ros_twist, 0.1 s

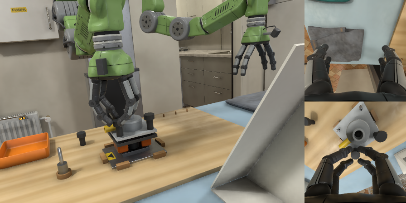R 609 -175 125, 0 0 -100, 61 79 0, 11, tips 19 -13 147, 18 13 146, -18 14 147, -18 -13 147. L 478 386 153, 0 0 -100, 0 -100 0, 126, tips 18 74 147, 18 -74 147, -18 -74 147, -18 74 147. Base. Camera 1091 -290 280, -89 38 -25, 41 91 -9

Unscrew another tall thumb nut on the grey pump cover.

right_twist: {linear: {x: 0.003, y: 0.004, z: 0.004}, angular: {x: 0.00, y: 0.02, z: -2.27}}
right_gripper: {position: 0.011}
right_thumb: {thumb_x: 0.000, thumb_y: 0.000, thumb_z: 0.000}
right_index: {index_x: 0.000, index_y: 0.000, index_z: 0.000}
right_middle: {middle_x: 0.000, middle_y: 0.000, middle_z: 0.000}
right_ring: {ring_x: 0.000, ring_y: 0.000, ring_z: 0.000}
left_twist: {linear: {x: 0.000, y: 0.000, z: 0.000}, angular: {x: 0.00, y: 0.00, z: 0.00}}
left_gripper: {position: 0.126}
left_thumb: {thumb_x: 0.000, thumb_y: 0.000, thumb_z: 0.000}
left_index: {index_x: 0.000, index_y: 0.000, index_z: 0.000}
left_middle: {middle_x: 0.000, middle_y: 0.000, middle_z: 0.000}
left_ring: {ring_x: 0.000, ring_y: 0.000, ring_z: 0.000}
cmd_vel: {linear: {x: 0.000, y: 0.000}, angular: {z: 0.00}}
